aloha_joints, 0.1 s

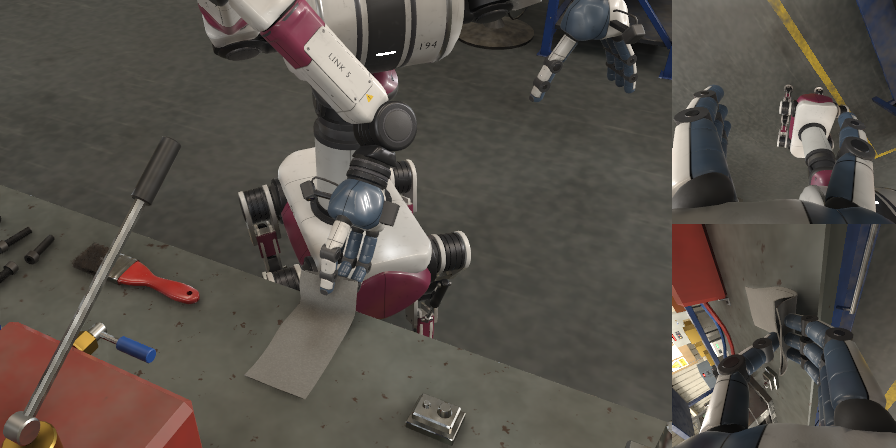R joints 152 12 35 115 -102 -69 -42, 642 -224 50, 51 -51 -69, -49 49 -72, 2, tips 0 -12 146, 23 10 147, 0 8 146, -23 9 147. L joints 152 53 76 116 121 97 -28, 488 236 202, 0 0 -100, 0 -100 0, 126, tips 0 76 145, 23 -74 147, 0 -74 147, -23 -74 147. Torso joints 105. Camera 1348 -418 727, -76 22 -62, 29 96 -2
[2.657, 0.926, 1.320, 2.021, 2.105, 1.694, -0.497, 1.00, 0.000, 0.076, 0.145, 0.023, -0.074, 0.147, 0.000, -0.074, 0.147, -0.023, -0.074, 0.147, 2.654, 0.211, 0.612, 1.999, -1.777, -1.207, -0.728, 0.01, 0.000, -0.012, 0.146, 0.023, 0.010, 0.147, 0.000, 0.008, 0.146, -0.023, 0.009, 0.147, 0.105]

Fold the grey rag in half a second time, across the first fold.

[2.656, 0.925, 1.320, 2.019, 2.104, 1.695, -0.499, 1.00, 0.000, 0.076, 0.145, 0.023, -0.074, 0.147, 0.000, -0.074, 0.147, -0.023, -0.074, 0.147, 2.678, 0.381, 0.659, 1.866, -1.571, -1.131, -1.087, 0.00, 0.000, -0.010, 0.145, 0.023, 0.009, 0.147, 0.000, 0.004, 0.145, -0.023, 0.009, 0.146, 0.105]
